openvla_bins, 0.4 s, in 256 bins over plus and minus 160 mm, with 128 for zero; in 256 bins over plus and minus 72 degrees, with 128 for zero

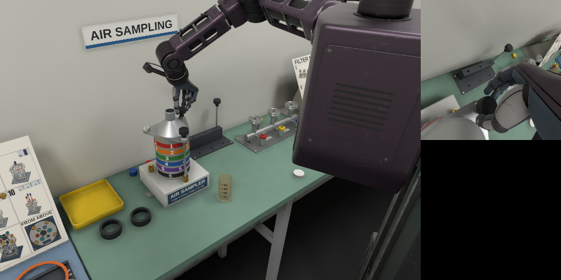R -92 -98 998, -9 91 41, 46 -32 83, 30, tips 11 17 104, 20 60 105, 5 60 104, -8 36 47, -18 35 43. Base. Camera 1487, 1 -84 -54

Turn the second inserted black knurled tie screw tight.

127 128 128 129 52 79 100 128 127 128 128 128 128 128 129 128 128 128 130 128 128 128 128 128 128
